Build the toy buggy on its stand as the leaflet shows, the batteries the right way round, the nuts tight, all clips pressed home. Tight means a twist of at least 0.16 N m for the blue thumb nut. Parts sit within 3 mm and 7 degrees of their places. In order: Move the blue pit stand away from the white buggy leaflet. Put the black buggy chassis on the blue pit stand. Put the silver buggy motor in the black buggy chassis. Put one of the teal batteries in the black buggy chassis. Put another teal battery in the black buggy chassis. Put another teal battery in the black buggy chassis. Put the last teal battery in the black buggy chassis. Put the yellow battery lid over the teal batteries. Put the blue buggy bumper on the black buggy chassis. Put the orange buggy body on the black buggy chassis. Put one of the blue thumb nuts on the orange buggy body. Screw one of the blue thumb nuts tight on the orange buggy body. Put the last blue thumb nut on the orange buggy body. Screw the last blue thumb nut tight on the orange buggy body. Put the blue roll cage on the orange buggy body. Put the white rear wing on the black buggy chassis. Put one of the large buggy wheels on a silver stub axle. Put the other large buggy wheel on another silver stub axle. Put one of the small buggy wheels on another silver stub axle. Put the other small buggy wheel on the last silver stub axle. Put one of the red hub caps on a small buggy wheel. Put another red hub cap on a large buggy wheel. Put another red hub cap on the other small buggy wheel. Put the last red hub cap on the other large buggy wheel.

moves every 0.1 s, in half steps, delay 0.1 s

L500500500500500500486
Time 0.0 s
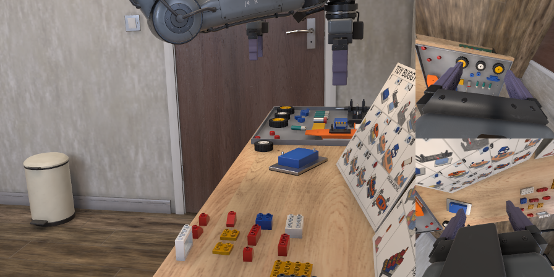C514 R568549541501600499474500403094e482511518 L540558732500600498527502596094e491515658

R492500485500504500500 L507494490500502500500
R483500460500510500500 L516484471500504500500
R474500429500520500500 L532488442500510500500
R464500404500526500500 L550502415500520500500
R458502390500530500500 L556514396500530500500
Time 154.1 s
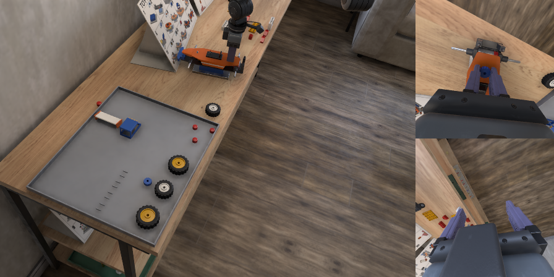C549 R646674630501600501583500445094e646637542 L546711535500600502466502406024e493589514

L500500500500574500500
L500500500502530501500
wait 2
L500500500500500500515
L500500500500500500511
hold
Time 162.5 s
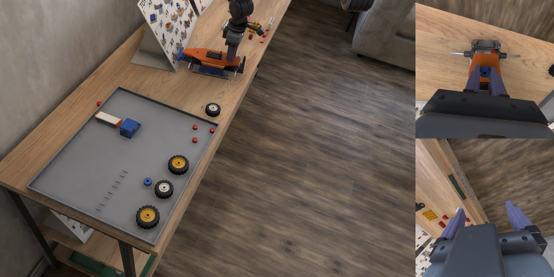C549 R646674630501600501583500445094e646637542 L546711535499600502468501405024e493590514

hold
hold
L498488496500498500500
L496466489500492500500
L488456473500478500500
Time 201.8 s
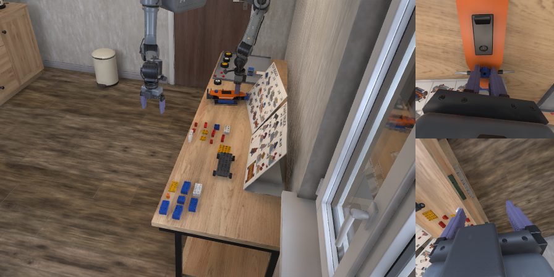C538 R445729597499600499408500539094e429692683 L560766710500600498520502598029e586637751

L499500501500486500500
L500500500500444500500
L501502499500408500500
L500502500500396500500
L500500500500396500500
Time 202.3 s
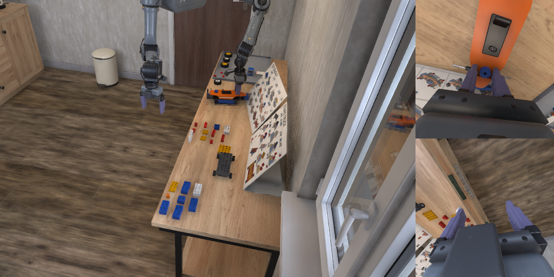C538 R445729597499600499408500539094e429692683 L561766709501600499481502598034e587641755

L500500500500396500500
L500500500500396500500
L500500500500396500500
L501502499500396500500
L500502500500396500500
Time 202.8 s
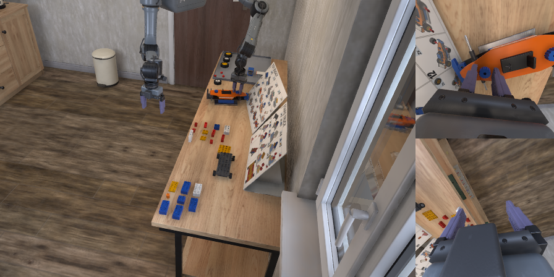C538 R445729597499600499408500539094e429692683 L562766709501600500403501526034e586651765

L500500500500394500500
L500500500500394500500
L499500499500396500500
L497500500500396500500
L499500501500396500500
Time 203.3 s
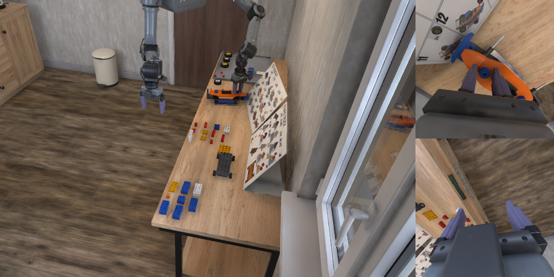C538 R445729597499600499408500539094e429692683 L563766711500600501427501431034e583660772

L501500501500396500500
L500500500500396500500
L500500500500396500500
L500500500500394500500e484522512
L500500500500394500500
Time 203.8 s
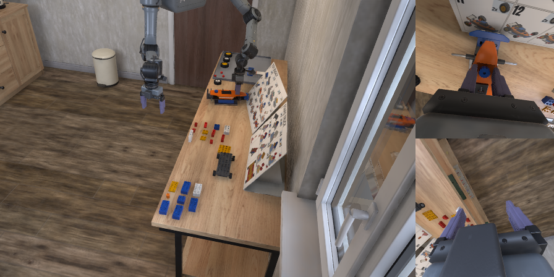C538 R445729597499600499408500539094e429692683 L562766712499600501510501400034e579666777

L499500499500396500500
L500500500500396500500
L500500500500408500500
L500500500500450500500
L501500499500486500500
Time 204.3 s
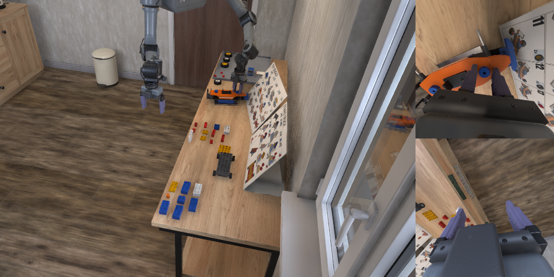C538 R445729597499600499408500539094e429692683 L561766712499600499590501457034e572672781

hold
L500500500
L499500501500500500482
hold
hold
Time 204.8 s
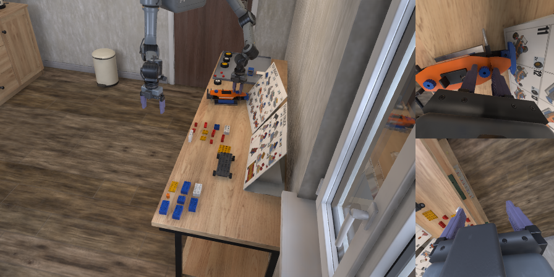C538 R445729597499600499408500539094e429692683 L561766712499600499591501459034e572673781

hold
hold
hold
L501500499500514500500
L501500499500556500500
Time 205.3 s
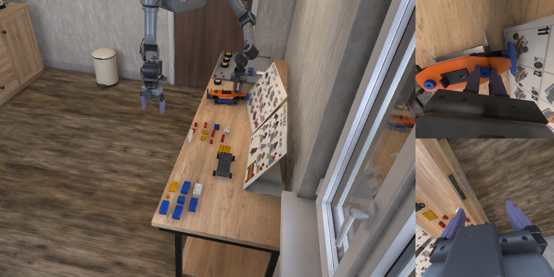C538 R445729597499600499408500539094e429692683 L561766712498600499591501459023e572673781

L500500500500592500490
L500500500500604500500
L500500500500608500500
L500500500500608500500
L501500499500606500500
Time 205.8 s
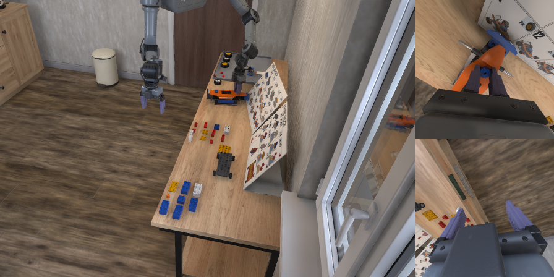C538 R445729597499600499408500539094e429692683 L562766712498600501533501405023e578667778

L501500499500606500500
L501500499500608500500e521468475
L501500499499608499500
L501500499499608499500
L501500499500606500500
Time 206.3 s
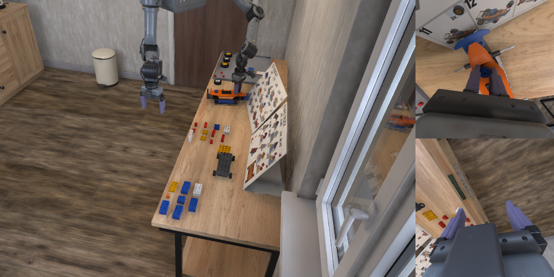C538 R445729597499600499408500539094e429692683 L563766711500600502427501431023e584658771

L501500499500606500500
L501500499499608499500
L500500500499600499500
L500500500500490500500
hold
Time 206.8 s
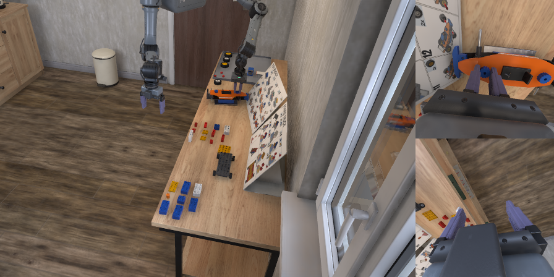C538 R445729597499600499408500539094e429692683 L562766710501600500401501512023e586653767

hold
hold
hold
L501500499500532500500
L501500499500564500500
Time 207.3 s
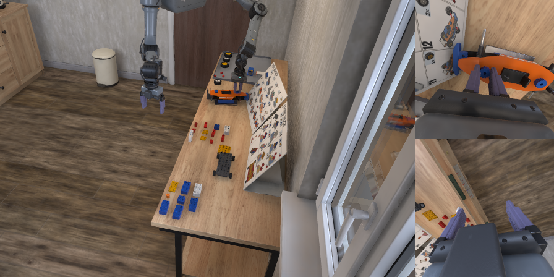C538 R445729597499600499408500539094e429692683 L563766710501600501400501492023e585654768

L500500500500576500500
L500500500500578500500
L501500501500578500500
L500500500500578500500
L500500500500578500500
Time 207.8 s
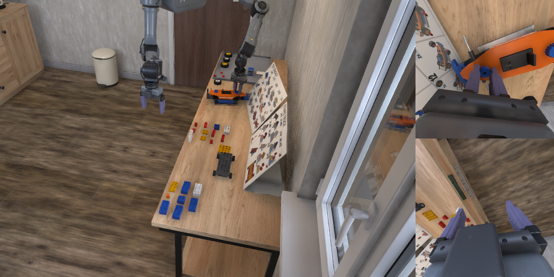C538 R445729597499600499408500539094e429692683 L562766709501600500422501563024e587647761

L500500500500578500500
L500500500500576500500
L499500501500572500500
L499500501500546500500
hold
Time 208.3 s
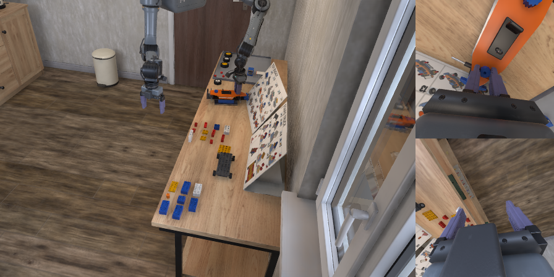C538 R445729597499600499408500539094e429692683 L561766709501600499479502598024e587642756

hold
hold
hold
hold
hold
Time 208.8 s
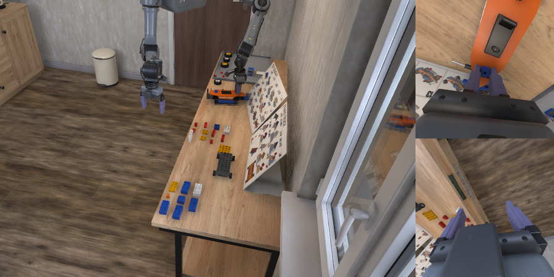C538 R445729597499600499408500539094e429692683 L561766709501600499481502598024e587642756

hold
hold
hold
hold
hold
